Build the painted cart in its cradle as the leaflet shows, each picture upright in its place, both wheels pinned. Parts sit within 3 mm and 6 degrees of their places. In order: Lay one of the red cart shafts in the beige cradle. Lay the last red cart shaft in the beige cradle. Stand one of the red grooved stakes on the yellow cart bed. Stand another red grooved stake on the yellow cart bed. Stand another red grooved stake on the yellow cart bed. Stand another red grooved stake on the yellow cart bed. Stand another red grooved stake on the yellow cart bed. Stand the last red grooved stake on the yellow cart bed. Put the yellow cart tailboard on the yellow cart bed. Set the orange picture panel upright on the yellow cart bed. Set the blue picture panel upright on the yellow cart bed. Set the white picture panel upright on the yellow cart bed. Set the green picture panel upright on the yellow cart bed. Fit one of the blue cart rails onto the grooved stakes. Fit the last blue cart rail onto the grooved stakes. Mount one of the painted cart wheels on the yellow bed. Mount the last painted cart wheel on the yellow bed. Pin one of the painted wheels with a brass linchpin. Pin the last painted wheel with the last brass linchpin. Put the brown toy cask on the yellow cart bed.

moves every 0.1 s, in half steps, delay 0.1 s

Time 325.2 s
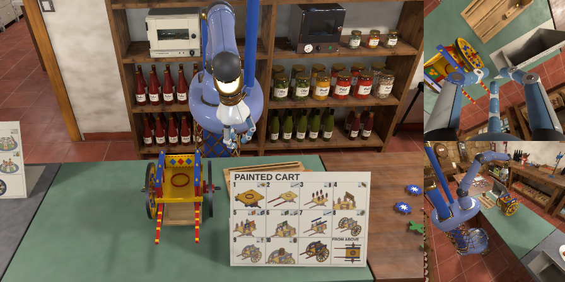C537 R526644448508599512535509407023t500480646i517510646m483509646e508576521

R629476558500554514500
R619476562499552513500
R607478565497548511500
R596480567495546508500
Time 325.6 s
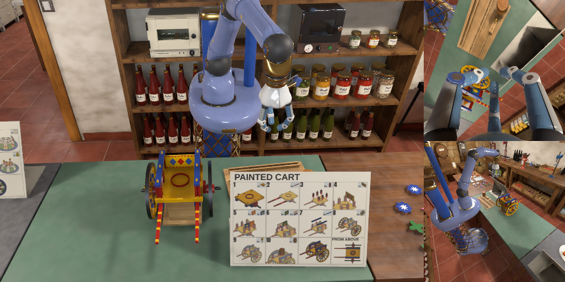C537 R549640459503600509502509400023t500480646i517510646m483509646e519571531

R584482566494542506500
R572484561494538506500
R561488556495532503500
R550490549496528500500
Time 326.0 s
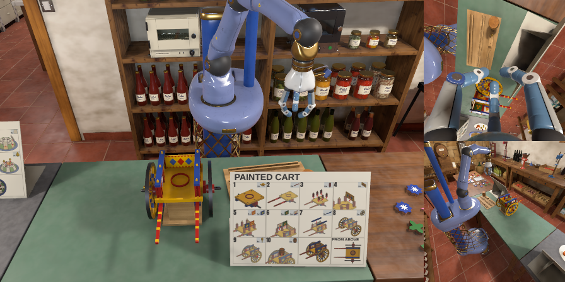C537 R565636472500600504474504403023t500480646i517510646m483509646e524567540

R538490542496524500500
R527492532498518501500
R518496522500512500500
R509498511500506500500
